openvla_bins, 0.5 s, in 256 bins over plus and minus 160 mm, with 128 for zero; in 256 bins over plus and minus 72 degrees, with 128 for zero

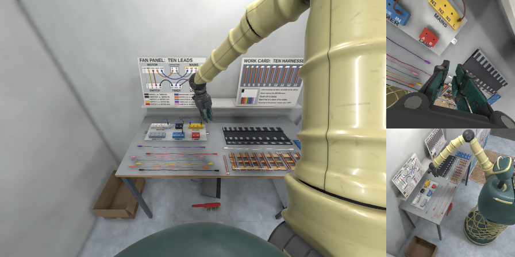R 87 -65 783, 28 72 64, 89 -45 12, 17. Base. Head -18 40. Camera 638, 0 -77 -64

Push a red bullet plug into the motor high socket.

144 175 112 92 123 80 90 128 128 128 128 128
